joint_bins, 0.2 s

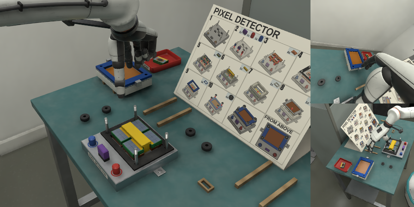R joints 5 1 102 12 58 -64, 613 47 137, -1 0 -100, 86 51 -1, 130, tips 22 -9 177, 34 143 178, 9 142 178, -14 57 94, -30 55 85. Torso joints 355. Base. Camera 68 -517 611, 61 52 -59, 64 -77 -2

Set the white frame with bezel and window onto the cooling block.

112 131 123 103 111 190 243 128 128 128 128 128 128 128 128 128 128 128 128 128 128 128 128 128 128 128
